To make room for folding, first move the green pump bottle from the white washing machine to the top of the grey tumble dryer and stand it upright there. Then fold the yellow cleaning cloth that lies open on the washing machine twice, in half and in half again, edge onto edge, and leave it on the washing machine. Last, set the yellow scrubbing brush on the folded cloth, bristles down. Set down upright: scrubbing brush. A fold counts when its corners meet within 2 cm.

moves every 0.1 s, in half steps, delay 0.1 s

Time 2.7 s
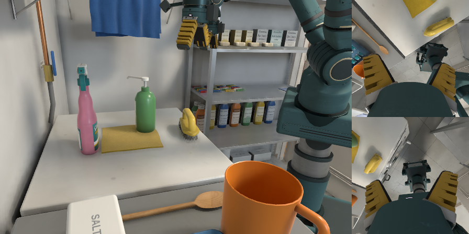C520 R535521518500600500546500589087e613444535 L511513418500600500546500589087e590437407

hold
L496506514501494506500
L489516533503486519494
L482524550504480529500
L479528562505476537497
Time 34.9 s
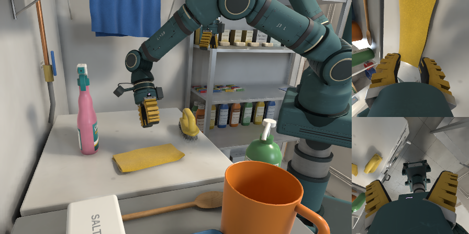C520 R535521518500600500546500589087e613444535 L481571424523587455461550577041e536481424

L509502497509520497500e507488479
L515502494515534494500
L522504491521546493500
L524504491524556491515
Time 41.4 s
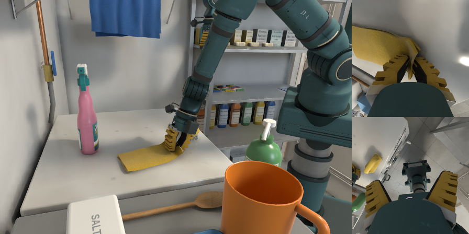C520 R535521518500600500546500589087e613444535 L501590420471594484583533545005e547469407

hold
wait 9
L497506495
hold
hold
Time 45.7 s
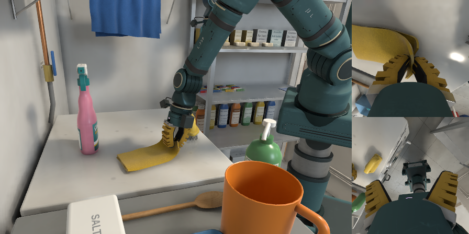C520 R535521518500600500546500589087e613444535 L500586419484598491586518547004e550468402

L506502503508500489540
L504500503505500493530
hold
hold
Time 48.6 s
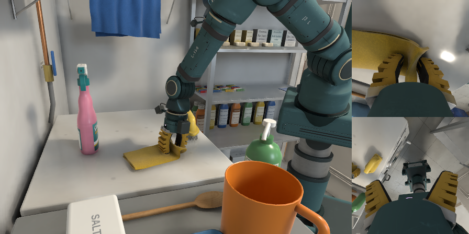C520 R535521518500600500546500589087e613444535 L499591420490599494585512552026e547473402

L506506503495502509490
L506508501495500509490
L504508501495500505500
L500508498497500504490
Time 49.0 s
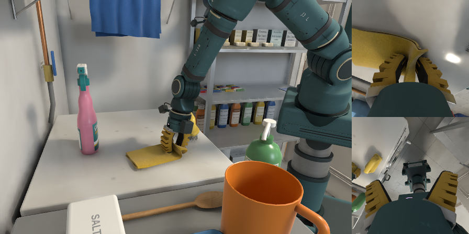C520 R535521518500600500546500589087e613444535 L500591421483598491584519551020e546470407

L500506498500500502491
L498506498500500500494
L498506498500500500494
L498506498500500500494
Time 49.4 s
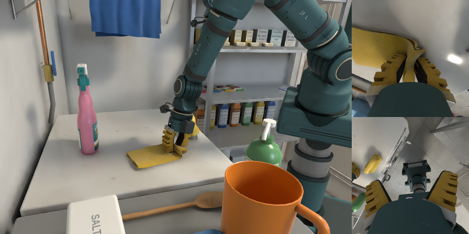C520 R535521518500600500546500589087e613444535 L500591421483598490584520550014e546470407

hold
L498506498500500500495
hold
hold
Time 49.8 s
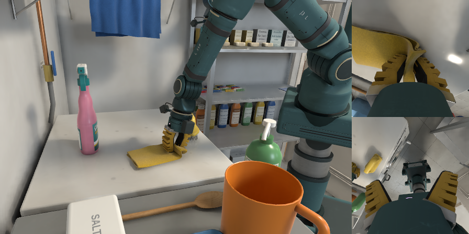C520 R535521518500600500546500589087e613444535 L500591421482598490584520550010e546470407

hold
hold
hold
L504486501501502496500
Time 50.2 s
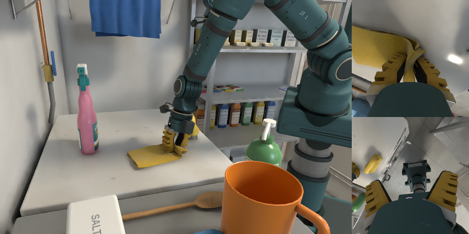C520 R535521518500600500546500589087e613444535 L500591421482598490584521550010e546470407

L510470503503502492500
L521462507504504488500
L532458513506506489500
L536466514505506491500
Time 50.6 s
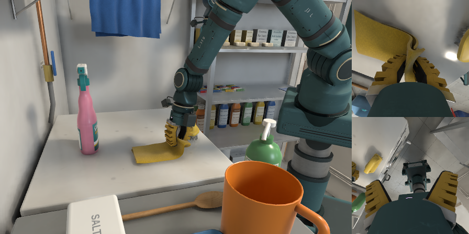C520 R535521518500600500546500589087e613444535 L505583423488599493586514548009e552465403

L531478511503506492500
L519490507
hold
hold
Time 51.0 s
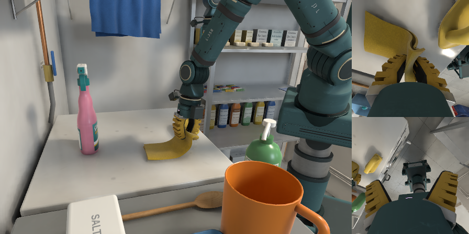C520 R535521518500600500546500589087e613444535 L509580424491599495588510546009e555462403

hold
L488498496506506489500
L477496492509510477500
L469494489515514468500
L469494491516516464500
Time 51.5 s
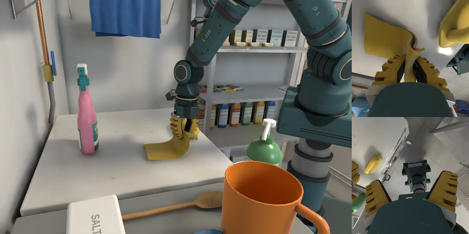C520 R535521518500600500546500589087e613444535 L506579423502600499591498542009e553468397

L469496493516514464500
L469500493516514462500
L469508491516512462500
L469512491514510462500
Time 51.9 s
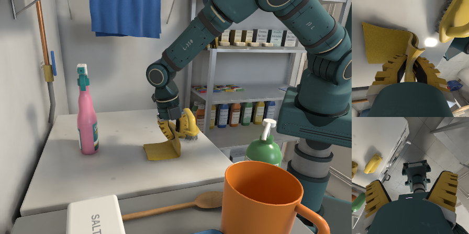C520 R535521518500600500546500589087e613444535 L499579421530595509590469530008e545482393

L471518492512510461500
L471520494512508461500
L475524494509504467500
L481524493506502475500
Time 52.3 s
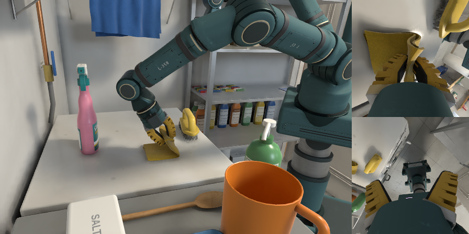C520 R535521518500600500546500589087e613444535 L492582420556582515579442521008e536502398

L490516497502500486500
hold
hold
hold
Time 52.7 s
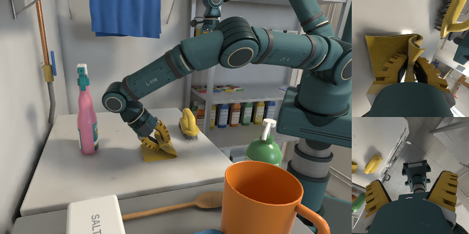C520 R535521518500600500546500589087e613444535 L490585419563576517573435520008e534508401

L494502497500496502500
L489504494499492504500
L487504492497490506500
L489504494497492506500
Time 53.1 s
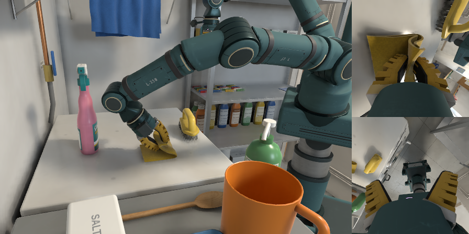C520 R535521518500600500546500589087e613444535 L489585418561577518574437523008e534509400

L492502497497494504500
L496502497500498502500
L500500498
hold
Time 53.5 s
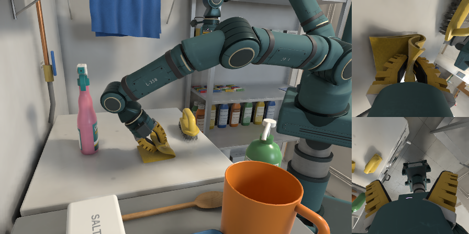C520 R535521518500600500546500589087e613444535 L488586418558579520575439526008e534509400

hold
L502498502500500500513
L504494503500500500530
L504492501
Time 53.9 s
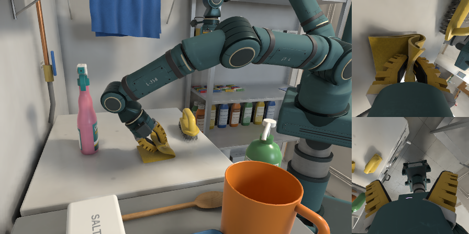C520 R535521518500600500546500589087e613444535 L488585418558579519575439526008e534507399

L500492500500500502532
L484494496497500510500
L469496489493500519500
L462498486490500525500
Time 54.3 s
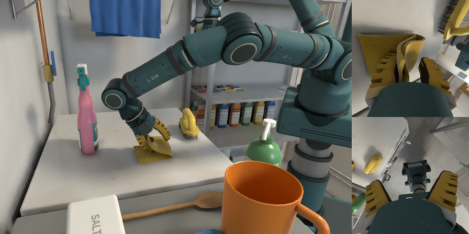C520 R535521518500600500546500589087e613444535 L486584417554582518578443527040e535505399

L460496486490500529504
L463486490489500533500
L470472496489500535500
L487450504486500536500e533418483
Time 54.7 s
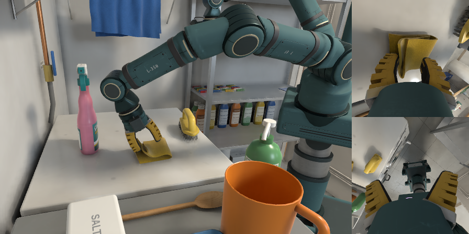C520 R535521518500600500546500589087e613444535 L478582415534593511588464530045e537497399

L504432511487500534500
L514436514492500529500
L512450512492500523505
L505474507496500512500
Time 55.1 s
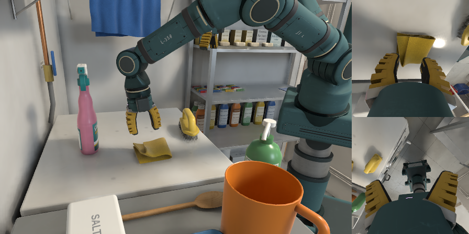C520 R535521518500600500546500589087e613444535 L479569417511599503594489532045e546478397

hold
hold
L500500498500500500496
hold
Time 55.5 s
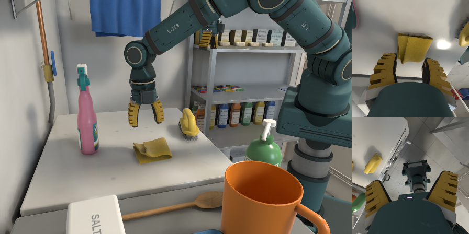C520 R535521518500600500546500589087e613444535 L479567418507600502594492532052e546477397

hold
L500502500500500500506
hold
L500500500
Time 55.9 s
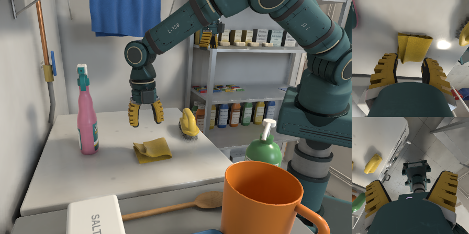C520 R535521518500600500546500589087e613444535 L479567417507600502594493532049e546477397

L500502502
L497522506500496500500
L494544511500494500500
L494558515500494500500
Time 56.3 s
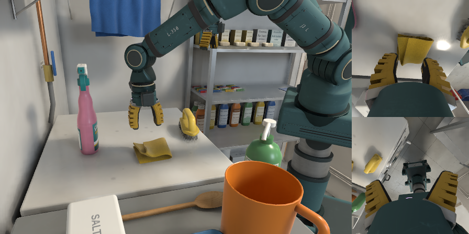C520 R535521518500600500546500589087e613444535 L478572419507600502594492534049e544480397

L493562517500492502500
L496556516500494502500
L497544508
L499534504
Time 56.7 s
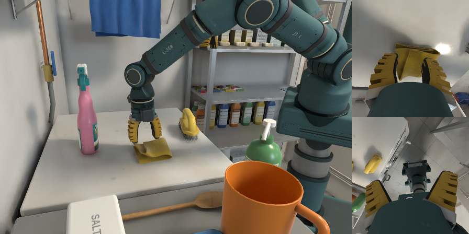C520 R535521518500600500546500589087e613444535 L477584422507600502592493538049e540487399

L500528500500498500500
L500524500
L500522500
L500514500500500500508
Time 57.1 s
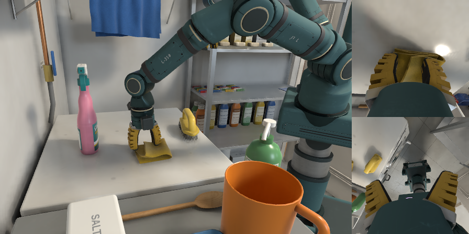C520 R535521518500600500546500589087e613444535 L477589422507600502592493539049e539490400

hold
hold
hold
hold
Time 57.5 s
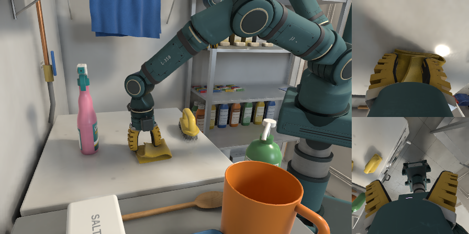C520 R535521518500600500546500589087e613444535 L477589422507600502592493539049e539490400

hold
hold
hold
L500504500500502498490
L498504500501500496500
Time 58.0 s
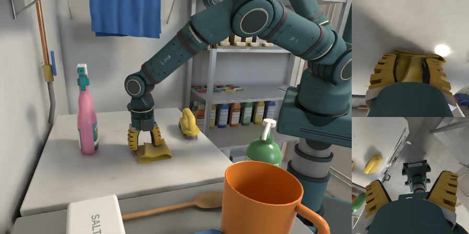C520 R535521518500600500546500589087e613444535 L477589422507600502592493538042e539490400

L496506497501500496493
L494506497
L494506497502500498490
L492506497502500498490
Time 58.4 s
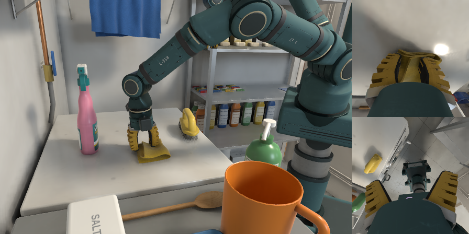C520 R535521518500600500546500589087e613444535 L476588421509600503592490538032e538492400

L493508495500500498494
L494508497500500498500
L494508497
L496508497500500498500
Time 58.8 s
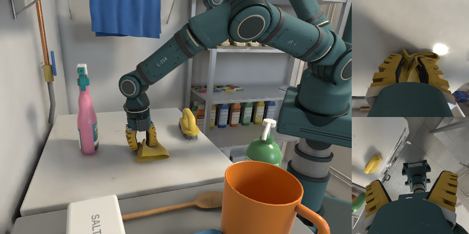C520 R535521518500600500546500589087e613444535 L475588421510599504592489538028e537493400

L498508498
L500508500500500500496
L500508500500500500508
L500508500500500500490
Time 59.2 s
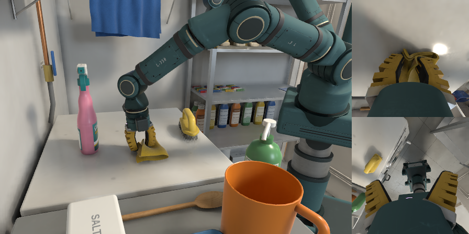C520 R535521518500600500546500589087e613444535 L475588421511599504592489538027e537494400

L500508500500500502515
L498504498497500508504
L496502497494500515510
L496500497493500519500
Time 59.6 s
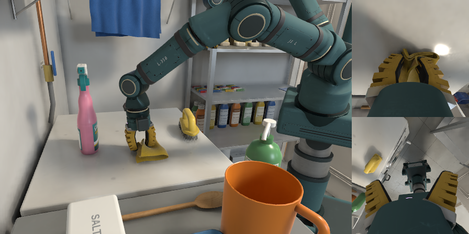C520 R535521518500600500546500589087e613444535 L474588420505600502592495539028e538491400

L496500499491500519518
L494498497491500519500
L494498497494500515500
L498500498497500510500
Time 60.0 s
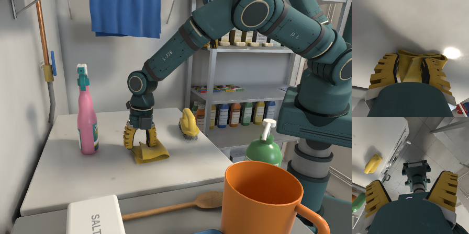C520 R535521518500600500546500589087e613444535 L473587420492600496592509539047e539486402

hold
hold
L498502500
L500502500500500502495
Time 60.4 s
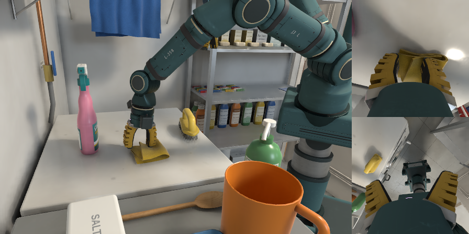C520 R535521518500600500546500589087e613444535 L473587420491599496592510539047e540485402

L502502500497500508500
L504500501494500511486
L508500503497500510500
L510502503497500504477
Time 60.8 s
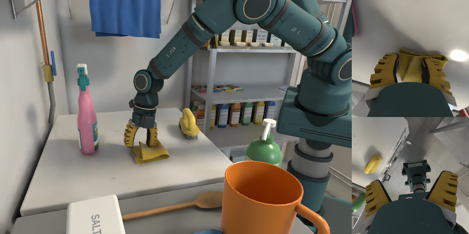C520 R535521518500600500546500589087e613444535 L474587420485599494591516538036e541482404

L510504503
L510504503500500502490
L512504504499500504500e504494499
L512502504497500508491
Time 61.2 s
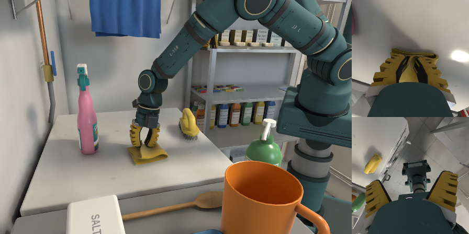C520 R535521518500600500546500589087e613444535 L476587421484598493591518538018e541480404

L512504504495500509500
L509504505494500511495
L512504504497500510495
L510504503
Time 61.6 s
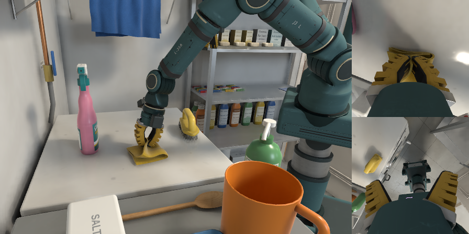C520 R535521518500600500546500589087e613444535 L478587422476597490589526537003e542476408

L506506503500500502500
hold
L502504500
hold
hold
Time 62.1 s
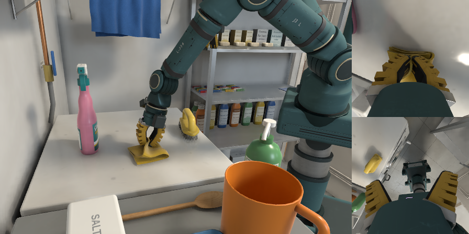C520 R535521518500600500546500589087e613444535 L479587422475596490589527537003e542476408

L498502500501500494500
L496498497503500490500
L493498495504500488500
L489498494506500487500
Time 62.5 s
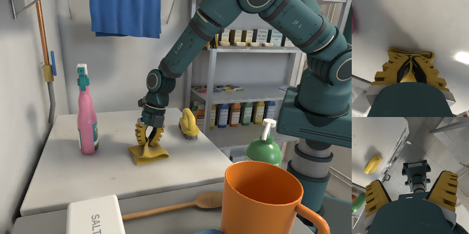C520 R535521518500600500546500589087e613444535 L478587422481598491590521538003e542478406

L483498493506500489500
L481500491503500490500
L481502493503500490500
L483502493503500492500
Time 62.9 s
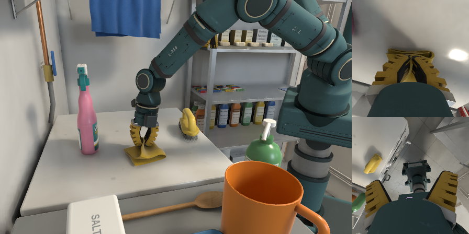C520 R535521518500600500546500589087e613444535 L474587420489599495592512538003e540483402

L487502494503500496500
L489502494
hold
hold
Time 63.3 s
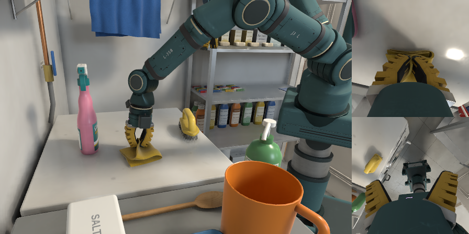C520 R535521518500600500546500589087e613444535 L472587419491600496592510538003e540486402

L500500500
hold
L500498500
L500490500503500496500
L498482500505500493500
L494478497506492489500
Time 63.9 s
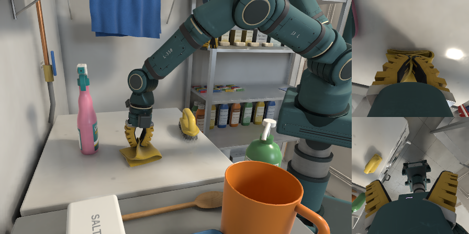C520 R535521518500600500546500589087e613444535 L472585419493600497592508539003e540486401

L492480497506484485500
L489486494509486483500
L485492490509494481500
L483500489509500483500
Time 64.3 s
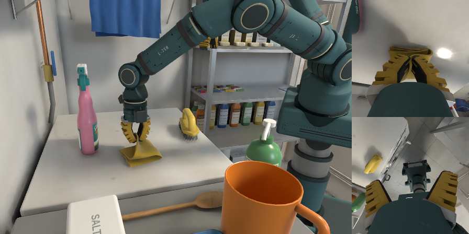C520 R535521518500600500546500589087e613444535 L470581418504600502588495547003e538491401

L485506494508500487500
L490506497505500493500
hold
hold
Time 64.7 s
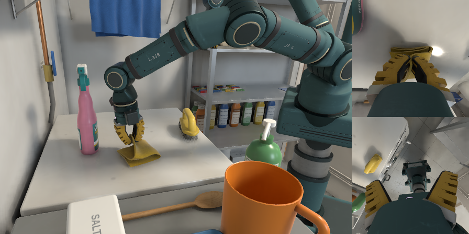C520 R535521518500600500546500589087e613444535 L467582417512599507588486546003e536496401

hold
hold
hold
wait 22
L496504499495500507500
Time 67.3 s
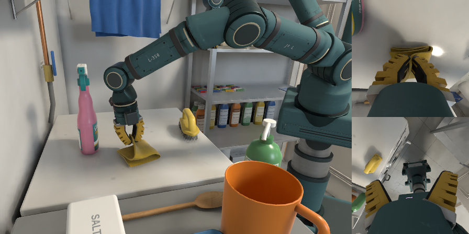C520 R535521518500600500546500589087e613444535 L467582417512599507588486546003e536496401

L494510499489500517500
L492514499487500522500
L492514499488500525500
L496516499488500525500
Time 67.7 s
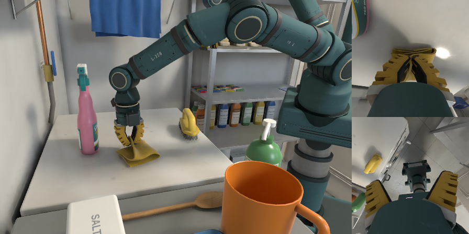C520 R535521518500600500546500589087e613444535 L466584417500600500589500546003e537492402

L498514498489500521500
L500510500492500513500
L498506500495500509511
L494502497495500509500
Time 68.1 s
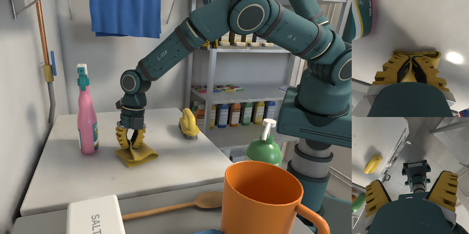C520 R535521518500600500546500589087e613444535 L466587417487599493588515546003e538488404

L491498495495500509526
L489498494497500506500
L487500492500500502512
L483500489
